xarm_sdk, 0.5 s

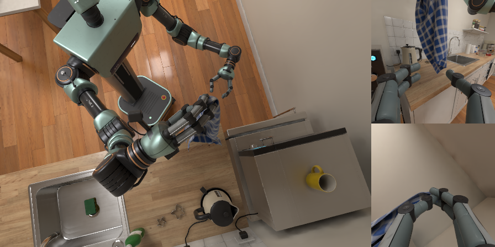R 607 -158 846, 36 90 23, 42 -37 83, 0, tips 0 2 143, 12 1 146, -12 6 147. L 598 112 219, 13 -99 1, -99 -13 -3, 50, tips 0 34 145, 12 -33 147, -12 -33 147. Camera 627 -266 1225, -9 14 -99, 85 52 0
right.set_servo_cartesian([606.9, -157.7, 845.7, 74.8, -31.0, 166.2])
right.set_gripper_position(0)
right.move_thumb(0.0, 2.3, 143.0)
right.move_index(11.5, 1.0, 145.5)
right.move_middle(-11.5, 5.6, 147.3)
left.set_servo_cartesian([597.6, 111.8, 218.7, -77.5, -88.5, 175.0])
left.set_gripper_position(337)
left.move_thumb(0.0, 34.2, 145.3)
left.move_index(11.5, -32.9, 146.9)
left.move_middle(-11.5, -32.9, 146.9)

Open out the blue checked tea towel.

right.set_servo_cartesian([603.0, -157.9, 848.4, 74.3, -9.9, 174.1])
right.move_thumb(0.0, 30.1, 122.0)
right.move_index(11.5, -23.7, 129.8)
right.move_middle(-11.5, -22.7, 129.9)
left.set_servo_cartesian([602.9, 90.1, 204.8, -88.0, -89.6, 182.1])
left.set_gripper_position(340)
left.move_thumb(0.0, 34.0, 145.3)
left.move_index(11.5, -33.2, 147.0)
left.move_middle(-11.5, -33.2, 147.0)
